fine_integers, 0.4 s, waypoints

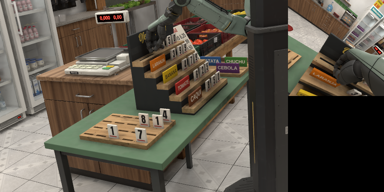R 161 449 1044, 3 5 -100, 69 73 5, 0, tips 25 68 139, 27 93 151, 7 44 132, -13 45 71. Base. Camera -1482 641 1391, 95 -6 -32, -10 -99 -13
16092,44871,104416,11570,29119,836,0,2471,6809,13949,2672,9341,15118,652,4392,13164,-1322,4533,7103,0,0,0

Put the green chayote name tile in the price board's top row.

19179,40742,104970,13881,27799,1150,0,2455,6897,13904,2674,10037,15007,652,4165,12773,-1326,4555,7171,6,-2,0
